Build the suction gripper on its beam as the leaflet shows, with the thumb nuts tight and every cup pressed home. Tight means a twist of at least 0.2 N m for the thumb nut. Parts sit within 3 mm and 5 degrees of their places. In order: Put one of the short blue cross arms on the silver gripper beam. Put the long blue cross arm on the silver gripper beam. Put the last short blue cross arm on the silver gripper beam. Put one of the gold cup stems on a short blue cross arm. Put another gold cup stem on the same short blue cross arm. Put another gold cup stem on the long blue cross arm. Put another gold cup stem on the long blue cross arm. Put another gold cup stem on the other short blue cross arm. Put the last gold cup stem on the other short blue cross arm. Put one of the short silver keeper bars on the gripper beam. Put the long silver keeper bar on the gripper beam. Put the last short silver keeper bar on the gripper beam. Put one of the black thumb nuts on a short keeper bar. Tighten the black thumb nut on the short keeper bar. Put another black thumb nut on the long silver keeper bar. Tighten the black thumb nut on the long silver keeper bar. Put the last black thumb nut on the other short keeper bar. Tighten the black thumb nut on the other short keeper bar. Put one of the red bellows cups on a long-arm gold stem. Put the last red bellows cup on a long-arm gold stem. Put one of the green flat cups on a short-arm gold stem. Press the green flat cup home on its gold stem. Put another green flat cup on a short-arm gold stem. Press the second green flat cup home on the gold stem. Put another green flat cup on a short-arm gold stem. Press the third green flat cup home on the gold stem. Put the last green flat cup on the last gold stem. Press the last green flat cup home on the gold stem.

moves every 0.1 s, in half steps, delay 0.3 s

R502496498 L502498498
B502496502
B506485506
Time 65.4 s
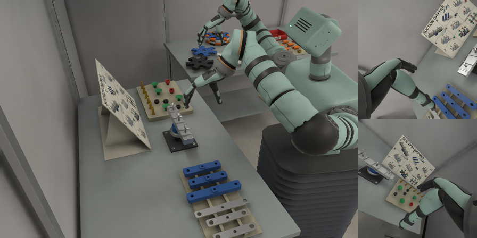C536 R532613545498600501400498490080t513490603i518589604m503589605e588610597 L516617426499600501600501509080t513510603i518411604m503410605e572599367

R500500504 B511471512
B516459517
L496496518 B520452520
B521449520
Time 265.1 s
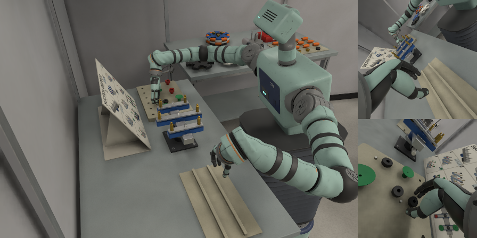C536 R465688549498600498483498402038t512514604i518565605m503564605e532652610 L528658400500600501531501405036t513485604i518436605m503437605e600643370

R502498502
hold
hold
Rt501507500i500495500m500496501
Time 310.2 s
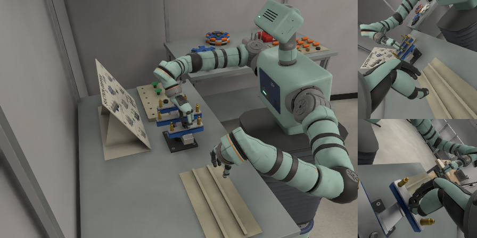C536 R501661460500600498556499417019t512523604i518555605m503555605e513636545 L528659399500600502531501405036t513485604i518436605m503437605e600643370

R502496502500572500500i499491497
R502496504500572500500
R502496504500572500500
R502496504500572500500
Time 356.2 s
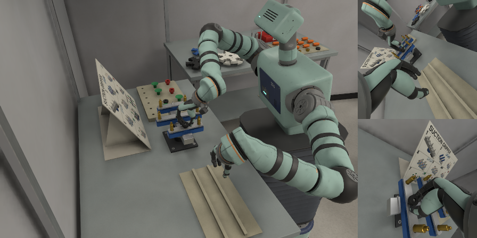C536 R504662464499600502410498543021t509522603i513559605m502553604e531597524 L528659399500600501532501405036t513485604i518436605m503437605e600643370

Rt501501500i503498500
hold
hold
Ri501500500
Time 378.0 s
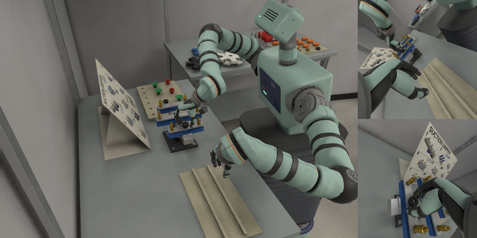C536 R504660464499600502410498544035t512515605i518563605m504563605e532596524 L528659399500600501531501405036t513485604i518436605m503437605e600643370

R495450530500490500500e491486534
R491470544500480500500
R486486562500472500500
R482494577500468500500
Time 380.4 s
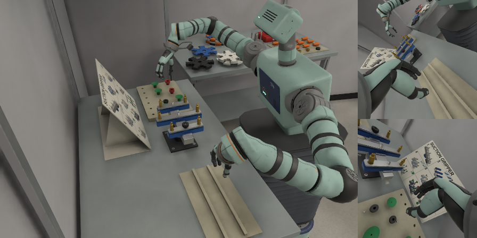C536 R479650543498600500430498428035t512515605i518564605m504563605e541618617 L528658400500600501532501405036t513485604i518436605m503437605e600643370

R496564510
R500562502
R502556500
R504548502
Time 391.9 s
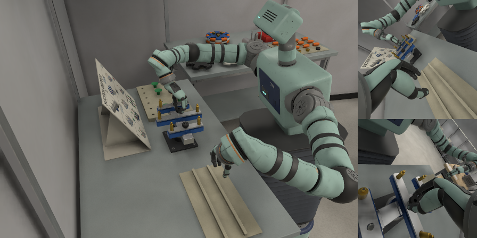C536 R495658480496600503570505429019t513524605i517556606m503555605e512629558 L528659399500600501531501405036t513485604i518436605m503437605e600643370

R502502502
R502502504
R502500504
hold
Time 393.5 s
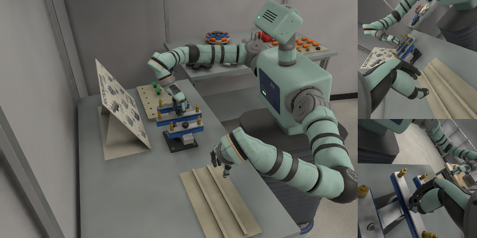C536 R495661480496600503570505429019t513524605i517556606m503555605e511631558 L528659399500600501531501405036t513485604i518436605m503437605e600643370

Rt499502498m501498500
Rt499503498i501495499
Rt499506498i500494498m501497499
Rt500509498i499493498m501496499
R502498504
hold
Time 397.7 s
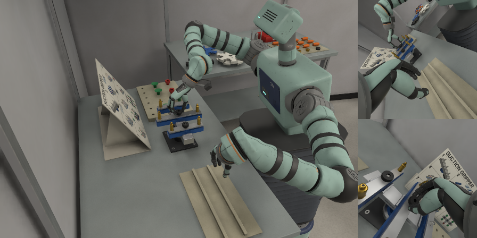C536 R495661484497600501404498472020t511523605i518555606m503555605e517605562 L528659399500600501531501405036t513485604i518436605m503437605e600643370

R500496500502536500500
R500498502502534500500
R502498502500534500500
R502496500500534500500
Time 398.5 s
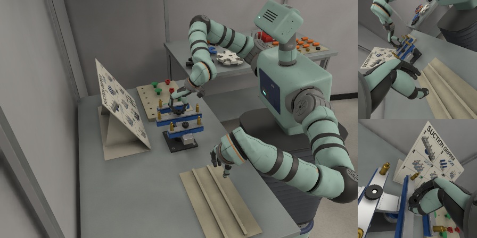C536 R497661484498600502403498524019t511523605i518556606m503556606e523595547 L528659399500600501531501405036t513485604i518436605m503437605e600643370

R502496502502534500500t505510498i499495499m501496499
R502498500500534500500t505512498i499496499m500496499
R502498500500528500500t505512497i499497499m500496499
R502498502500518500500
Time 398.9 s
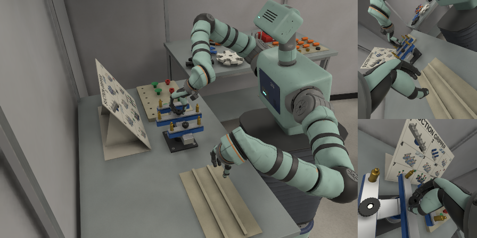C536 R497661484499600502413498549020t511522605i518555605m504555605e527592539 L528659399500600501531501405036t513485604i518436605m503437605e600643370

R500498502500510500500
hold
hold
Rt501501500i500497499m499500500
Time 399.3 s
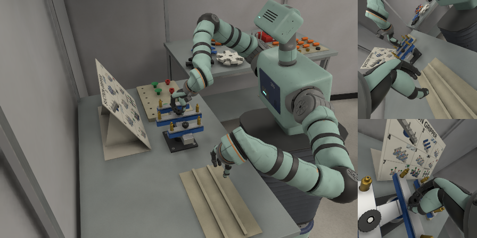C536 R498661484499600502423498563019t513524605i518557606m504555605e529591536 L528658399500600501531501405036t513485604i518436605m503437605e600643370

Rt500501500i500499500m499500500
Rt500500499i500501500m500501500
Rt501500500i500502500m501501500
Rt501499500i500503500m501502500
Rt501498500i500503500m500503500
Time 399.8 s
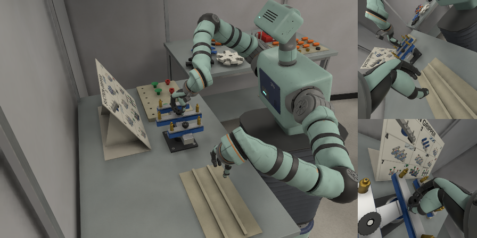C536 R498661484499600502424497565021t513522605i518557606m503555605e529591535 L528659399500600501531501405036t513485604i518436605m503437605e600643370

Rt500494500i500505500m500506500
Rt500495500
Rt500497500i500502500
hold
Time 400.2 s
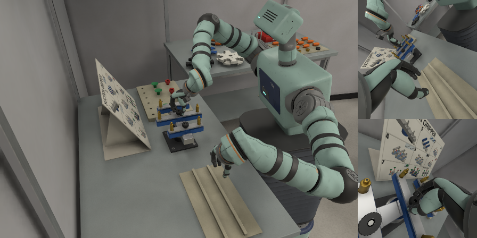C536 R498661484499600503424497565026t513520605i518560606m504558606e529591535 L528659399500600501531501405036t513485604i518436605m503437605e600643370

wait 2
R500496502500498500500
R500496500500486500500
R502496502500472500500
R504498504500458500500
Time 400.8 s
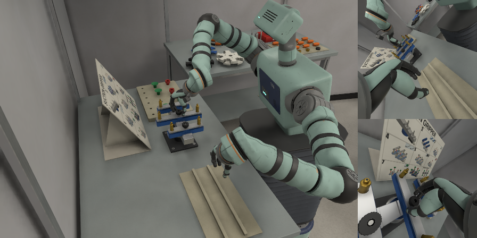C536 R497661484499600503423497564033t513516605i518563605m504562606e529591535 L528659399500600501531501405036t513485604i518436605m503437605e600643370

R502498504500442500500
R502496504500426498500
R502496504500414498500
R500498504498408500500
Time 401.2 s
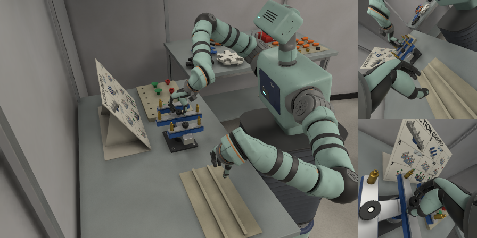C536 R497661484498600503410497542033t513516605i518563605m504562606e527592540 L528659399500600502531501405036t513485604i518436605m503437605e600643370

R500498502498408500500
R502496502500408500500
R502498504500408500500
R502498504498408498500
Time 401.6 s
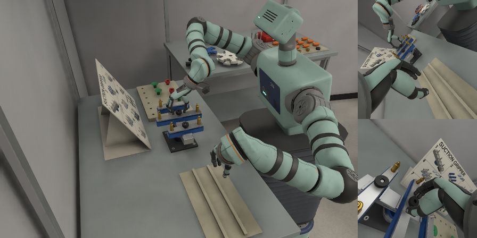C536 R495661484498600502402498478033t513516605i518563605m504562606e519601558 L528659399500600502532501405036t513485604i518436605m503437605e600643370

R502498502498406498500
R500500502498406498500
R500500502500408498500e490566500
R500498502500408498500
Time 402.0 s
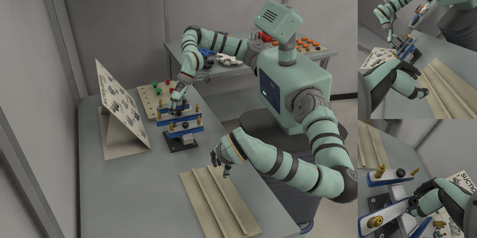C536 R494660482497600500447498415033t513516605i518563605m504562606e515618575 L528658399500600502532501405036t513485604i518436605m503437605e600643370

R502498500498406498500
R502500500498406498500
R502498502500410500500
R502498502500420500500
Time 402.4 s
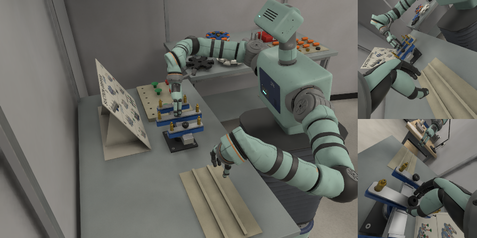C536 R494661481498600499507499400033t513516605i518563605m504562606e513627574 L528658399500600501532501405036t513485604i518436605m503437605e600643370

R502496502500434500500
R504496502500450502500
R504496502502466502500
R504498502502482500500
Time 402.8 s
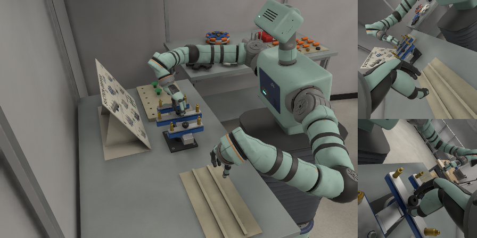C536 R495661479501600497569497428033t513516605i518563605m504562606e512633559 L528659399500600501531501405036t513485604i518436605m503437605e600643370

R502498504
hold
hold
R502496502500500502500t500505500i500497500m500497500
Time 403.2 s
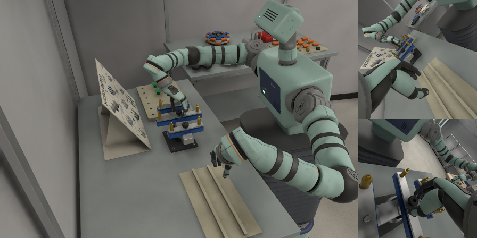C536 R495661479501600497580497440033t513516605i518563605m504562606e512632555 L528659399500600501531501405036t513485604i518436605m503437605e600643370

Rt500507500i500494500m500494500
Rt500507500
Rt500506500i500494500m500494500
Rt499501500i500494500m500494500
Ri500499499m500494499
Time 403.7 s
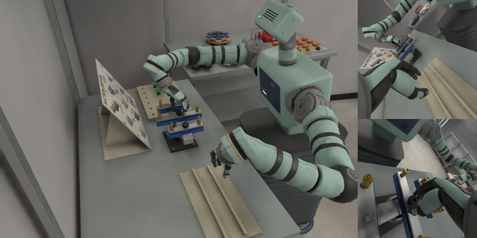C536 R495661479500600497580498440025t513521605i518559606m504558606e512632555 L528659399500600501531501405036t513485604i518436605m503437605e600643370

Rt500504499i500497499m500499499
Rt501511498i500494499m500499499
R502498504500502500500t501516496i500491498m500497499
R502498502500510500500t501517495i499489497m500495498
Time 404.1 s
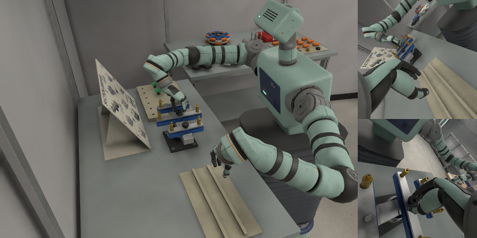C536 R495661479500600497580498440021t513521605i518556606m504553606e512632555 L528659399500600501531501405036t513485604i518436605m503437605e600643370

R502498502500522500500
R504498504500536500500
R502496502500548500500t502516495
R502496502498560500500
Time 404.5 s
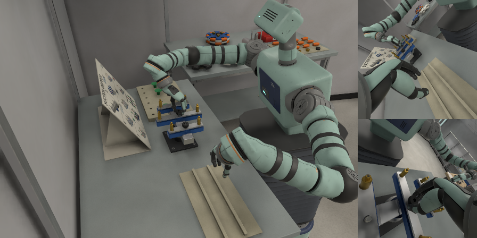C536 R495661479500600498578498438018t513523605i518556606m504553605e512632555 L528659399500600501531501405036t513485604i518436605m503437605e600643370

R502496504498570500500
R502496504498576500500
R504496502498576500500
R504496502500576500500t504516496
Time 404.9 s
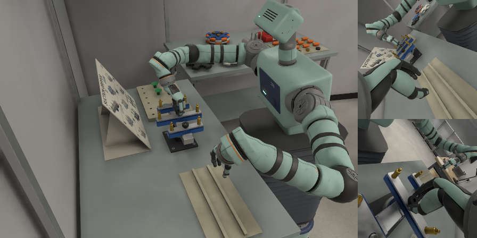C536 R494661480499600498551499414018t512523605i518555606m503553605e512633565 L528659399500600502531501405036t513485604i518436605m503437605e600643370

R502496502500574500500
R502496500498574500500
R504496500498576500500
R504496500500576500500
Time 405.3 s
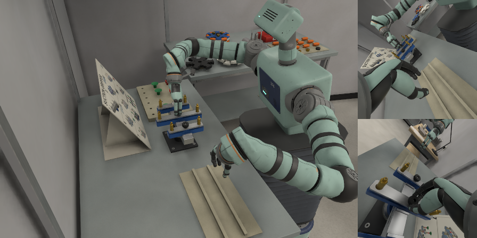C536 R494661481498600499488499401018t511523605i518555606m503553605e514625576 L528658399500600501531501405036t513485604i518436605m503437605e601643370

R502496500500576500500t506517495m500497499
R502496500500576500500
R504496500502576500500
R502496498502576502500
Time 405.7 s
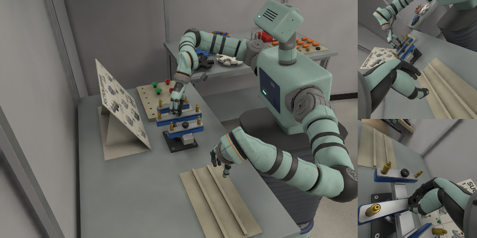C536 R494661483498600499436498423018t511523605i517555605m503553605e515615573 L528658400500600501531501405036t513485604i518436605m503437605e600643370

R502496498502576502500
R502496498502578502500
R502498498502578500500
R502496498502576500500
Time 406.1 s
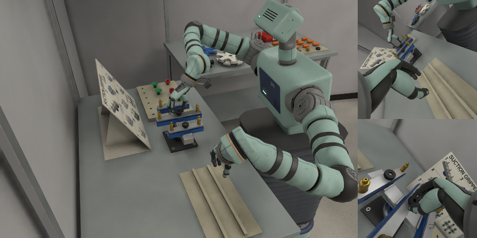C536 R495661484498600500407498463018t511523605i517555605m503553605e517606565 L528658400500600501531501405036t513485604i518436605m503437605e600643370

R500496498502574502500
R500496498502566502500
R500496500502554500500t507516495
R500496500502540500500
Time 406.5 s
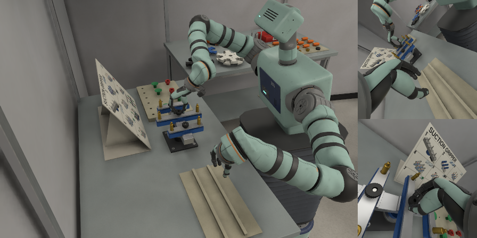C536 R497661485499600501404499528018t511523605i517555606m503553605e524594545 L528658400500600501531501405036t513485604i518436605m503437605e600643370

R500496500500528500500
R500496500500516500500
hold
hold
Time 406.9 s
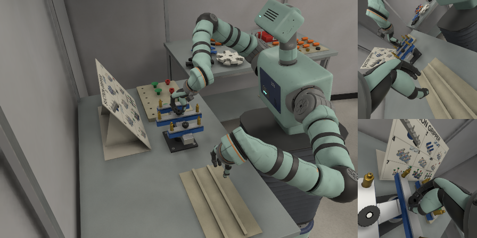C536 R498661484499600502419498559018t511524605i517555606m503553605e528591537 L528659399500600501531501405036t513485604i518436605m503437605e600643370

Rt505512497i500492498m500497499
Rt502504499i500497499m500499499
Rt500499500i500501500m500501500
Rt500499500i500501500m500502500
Rt501499500i500502500m500502500
Rt501498500i500503500m500502500
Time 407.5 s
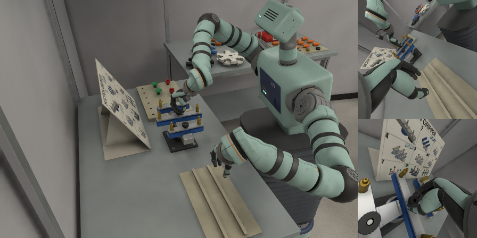C536 R498661484499600502424498565019t512523605i518556606m503553605e529591535 L528658399500600501531501405036t513485604i518436605m503437605e600643370

Rt501495500i500505500m500506500
R502496502t501494500m501507500
Rt501496500m501505500
Rt501499500
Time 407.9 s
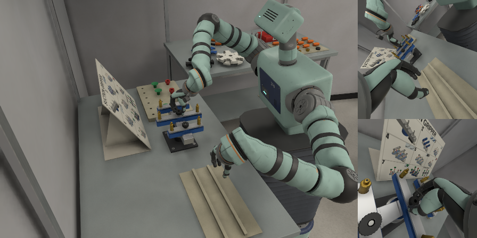C536 R497661484499600502424498565025t511520605i518559606m503556605e529591535 L528659399500600502532501405036t513485604i518436605m503437605e600643370

hold
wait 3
R502498502500498500500
R502498502500486500500
R502496504500472500500
